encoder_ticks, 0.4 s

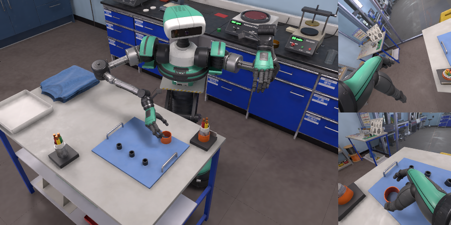R joints 82 59 -87 128 -143 44 -74, 487 -29 908, 6 67 -74, 100 -9 0, 79, tips 16 0 124, 24 94 125, 6 94 125, -10 40 66, -21 38 59. L joints 103 63 -35 94 76 -115 21, 460 380 1245, 0 0 -100, -100 0 0, 96, tips 15 12 123, 21 -106 124, 4 -106 125, -13 -107 122, -28 -104 102. Torso joints 210. Base. Camera 1548 201 1932, -75 -14 -64, -19 98 0
2980,2717,1061,3499,426,2552,1210,79,16,0,124,24,94,125,6,94,125,-10,40,66,-21,38,59,3226,2768,1649,3118,2915,740,2284,96,15,12,123,21,-106,124,4,-106,125,-13,-107,122,-28,-104,102,210,0,0,2048

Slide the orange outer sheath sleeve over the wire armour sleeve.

2965,2704,1057,3493,402,2548,1218,79,16,0,124,24,94,125,6,94,125,-10,40,65,-21,39,59,3226,2767,1650,3118,2915,740,2284,96,15,12,123,21,-106,124,4,-106,125,-13,-107,122,-28,-104,102,210,0,0,2048
